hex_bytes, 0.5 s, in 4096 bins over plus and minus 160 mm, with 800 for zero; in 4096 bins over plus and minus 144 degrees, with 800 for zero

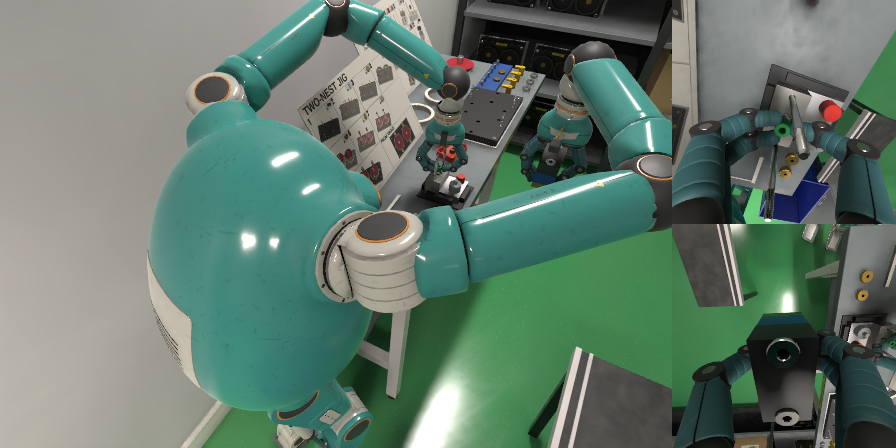R 401 582 713, -1 100 2, -86 -2 51, 32, tips 0 -25 145, 12 24 146, -12 24 146. L 232 707 899, -1 100 0, 96 0 -27, 7, tips 0 14 129, 12 -10 131, -12 -11 131. Base. Camera 1619, -3 70 71, 100 4 0

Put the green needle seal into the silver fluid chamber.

800800800800800800DE38008008008008008008008008007FF7FC87B800800800F46800800800800800800800800800800800800
